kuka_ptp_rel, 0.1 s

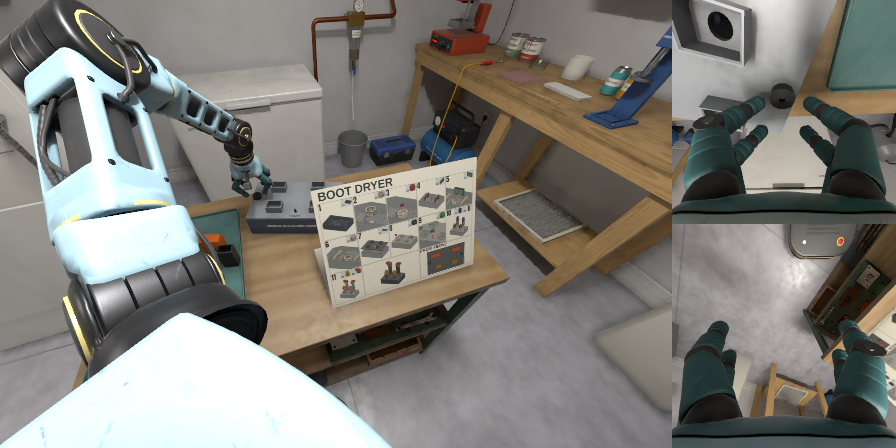R joints -11 131 25 119 -49 79 129, 382 -260 314, 0 0 -100, 0 100 0, 112, tips 19 -66 131, 19 66 131, -19 66 131, -19 -66 131. L joints -23 126 -31 87 -49 33 127, 381 642 109, 15 21 -97, -83 55 0, 39, tips 19 27 131, 19 -27 131, -19 -27 131, -19 27 131. Torso joints 704. Base. Head 42 48. Camera 111 54 602, 49 45 -75, 67 -74 0

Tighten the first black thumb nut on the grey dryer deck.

L: PTP_REL {A1 -1.91, A2 1.04, A3 0.32, A4 -0.31, A5 1.19, A6 -0.17, A7 3.87}
L: GRIP(38.7)
